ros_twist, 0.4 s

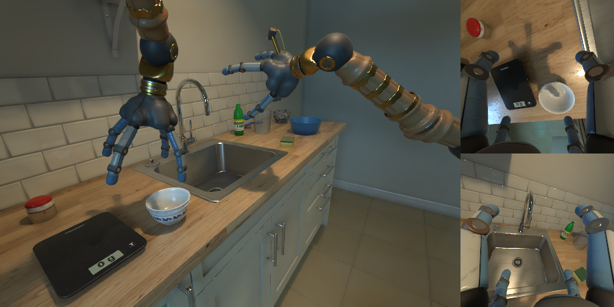R 541 431 1236, 84 48 -26, 33 -83 -46, 195, tips 0 -110 179, 109 0 179, 0 109 179, -109 0 179. L 337 770 1068, -1 29 -96, 94 -33 -11, 195, tips 0 110 179, 110 0 179, 0 -110 179, -110 0 179. Camera -208 597 1271, 94 -10 -34, -12 -99 -5

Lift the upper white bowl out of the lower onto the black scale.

right_twist: {linear: {x: -0.167, y: 0.134, z: -0.067}, angular: {x: -0.62, y: -0.79, z: 0.61}}
right_gripper: {position: 0.195}
right_thumb: {thumb_x: 0.000, thumb_y: 0.000, thumb_z: 0.000}
right_index: {index_x: 0.000, index_y: 0.000, index_z: 0.000}
right_middle: {middle_x: 0.000, middle_y: 0.000, middle_z: 0.000}
right_ring: {ring_x: 0.000, ring_y: 0.000, ring_z: 0.000}
left_twist: {linear: {x: 0.000, y: 0.000, z: 0.000}, angular: {x: 0.00, y: 0.00, z: 0.00}}
left_gripper: {position: 0.195}
left_thumb: {thumb_x: 0.000, thumb_y: 0.000, thumb_z: 0.000}
left_index: {index_x: 0.000, index_y: 0.000, index_z: 0.000}
left_middle: {middle_x: 0.000, middle_y: 0.000, middle_z: 0.000}
left_ring: {ring_x: 0.000, ring_y: 0.000, ring_z: 0.000}
